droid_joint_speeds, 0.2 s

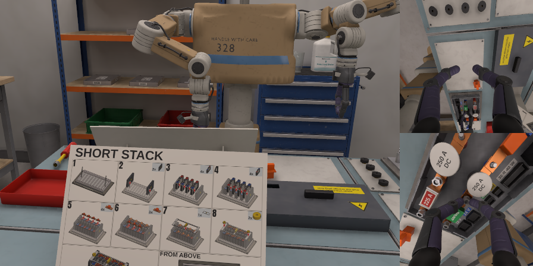R joints 86 12 -114 100 -66 -9 -37, 326 -132 60, 0 0 -100, -82 -57 0, 8, tips 0 -12 145, 0 12 146. L joints 119 49 -119 117 -75 13 -25, 347 332 226, 0 0 -100, 100 0 0, 24, tips 0 20 146, 0 -20 146. Torso joints 627. Base. Camera 1551 25 537, -94 -12 -32, -13 99 1

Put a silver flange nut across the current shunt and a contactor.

[-0.09, 0.03, 0.13, -0.04, -0.12, -0.05, 0.77, 1.00, 0.000, 0.000, 0.000, 0.000, 0.000, 0.000, 0.00, 0.00, 0.00, 0.00, 0.00, 0.00, 0.00, 0.81, 0.000, 0.000, 0.000, 0.000, 0.000, 0.000, 0.000, 0.000, 0.000, 0.00]
